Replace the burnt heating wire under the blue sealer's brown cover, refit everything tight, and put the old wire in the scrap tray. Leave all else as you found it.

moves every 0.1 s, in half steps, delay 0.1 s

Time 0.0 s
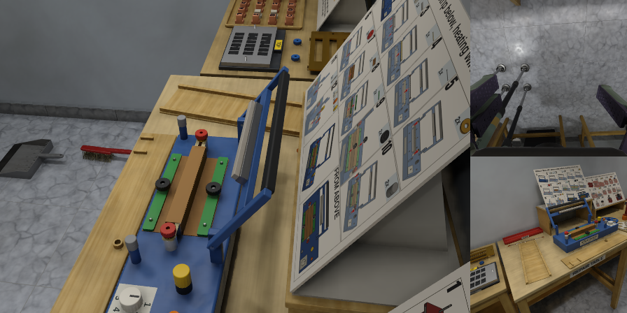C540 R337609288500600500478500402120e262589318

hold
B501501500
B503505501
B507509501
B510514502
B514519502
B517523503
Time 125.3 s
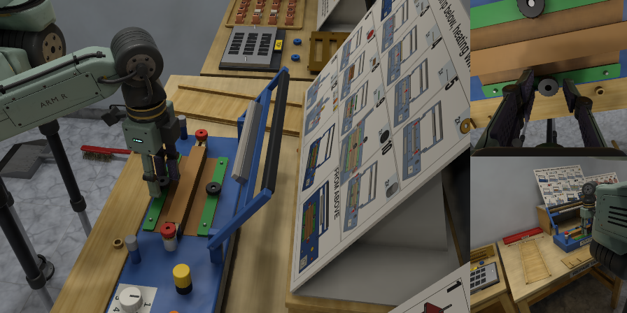C540 R461645405501600501467501406039e376606382

Re531578497
hold
hold
hold
hold
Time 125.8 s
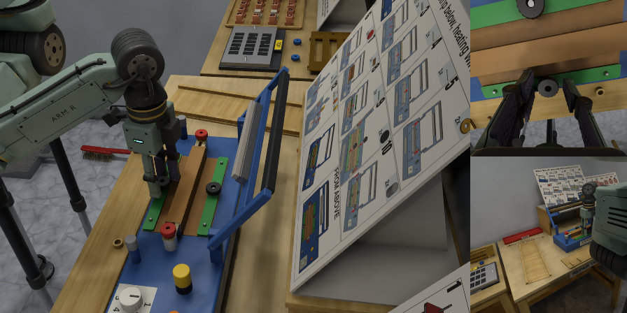C540 R461645405501600500467501406039e380618382

hold
hold
R500500500500502500500
R500500500500504500500
hold
hold
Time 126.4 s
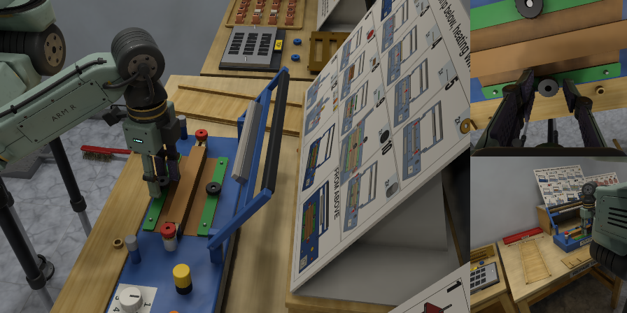C540 R461645405500600500465500406039e380618382

hold
hold
hold
hold
hold
R500500500500500500461
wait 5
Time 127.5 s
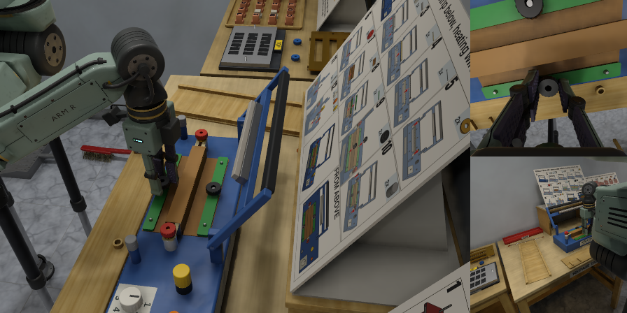C540 R461645405500600500465500406026e380618382

hold
hold
hold
hold
hold
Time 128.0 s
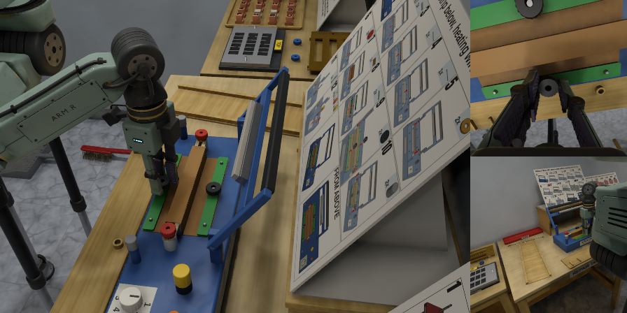C540 R461645405500600500465500406025e380618382

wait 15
R500500500500488500500
R500500500500458500500
R500500500500432500500
R500500500500422500500
R500500500500422500500
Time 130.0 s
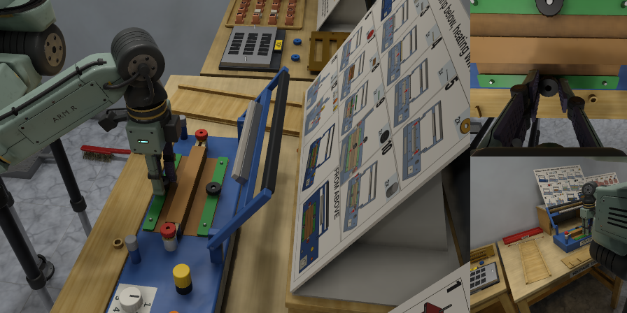C540 R461645404500600500494500400025e380619382

R500500502500420500500
R500500500498420498500
R500500500500422498500
R500500500500422500500
R500500502498422500500
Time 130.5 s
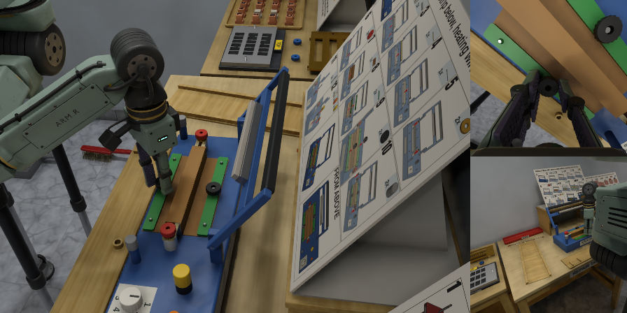C540 R461645404501600501563500423025e382624382

R502500500498420500500
R502500500498422500500
R502500500500422498500
R502500500500420498500
R502500500498422498500
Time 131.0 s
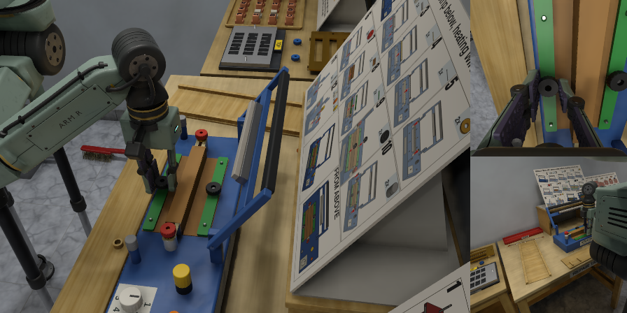C540 R461645404501600501599500486025e383625382

R502500500498422498500
R500498500498420498500
R500498500500420498500
R500500500500422500500
R500500500500422500500
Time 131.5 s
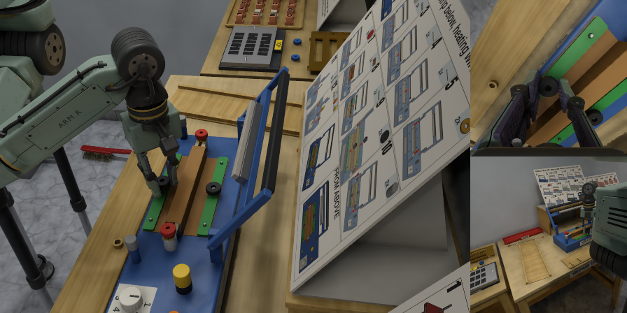C540 R461645404501600501582499558025e383625382

R500500500498420500500
R500500500498436500500
R500500500500464500500
hold
hold
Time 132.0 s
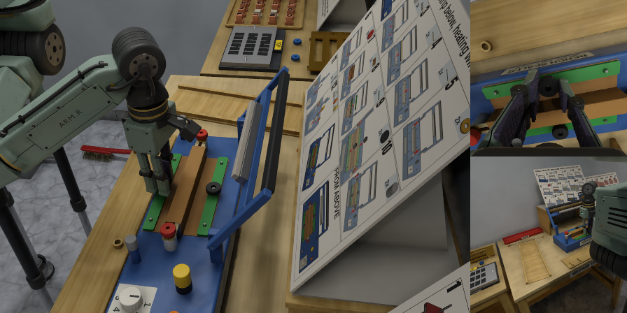C540 R462645404501600501535499594025e384625382

R500500500500500500500
hold
R500498500
Re494486499
R500498500
Re492484498
R500498500
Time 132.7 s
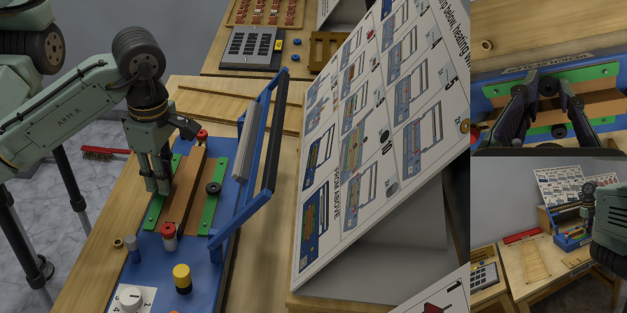C540 R462645404501600501534499594025e383623382

Re492482498
hold
R500498500e490484500
R500496500
Re494484499
